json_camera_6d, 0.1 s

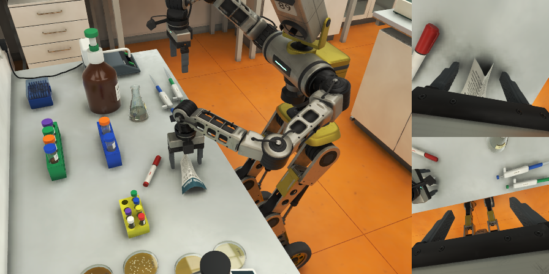R -91 -260 1238, -2 77 64, -37 -60 71, 110. L -67 85 1226, -2 77 64, 96 -15 22, 81. Camera 871, 2 -77 -64
{"right": {"position": [-0.091, -0.260, 1.238], "rotation": [-0.928, 0.225, -0.296, -0.371, -0.601, 0.708], "gripper": 0.110}, "left": {"position": [-0.067, 0.085, 1.226], "rotation": [-0.264, -0.619, 0.739, 0.964, -0.150, 0.219], "gripper": 0.081}}

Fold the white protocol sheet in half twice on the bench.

{"right": {"position": [-0.091, -0.260, 1.238], "rotation": [-0.928, 0.226, -0.295, -0.371, -0.601, 0.708], "gripper": 0.110}, "left": {"position": [-0.061, 0.098, 1.212], "rotation": [-0.265, -0.621, 0.738, 0.964, -0.150, 0.220], "gripper": 0.081}}
